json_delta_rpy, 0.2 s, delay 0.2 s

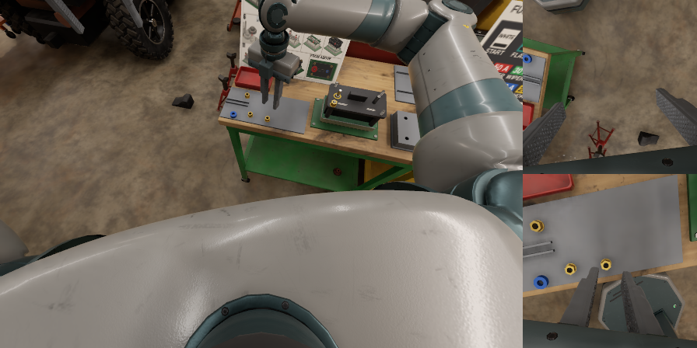R 535 -116 94, 0 -1 -100, -69 -73 1, 32. L 657 268 294, 0 0 -100, 0 100 0, 128. Head -10 69. Camera 111 -9 554, 35 -6 -93, -17 -98 0

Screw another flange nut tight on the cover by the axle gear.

{"right": {"position": {"x": -0.4, "y": 1.1, "z": -14.8}, "rotation": {"roll": 0.1, "pitch": 0.0, "yaw": 6.6}}}
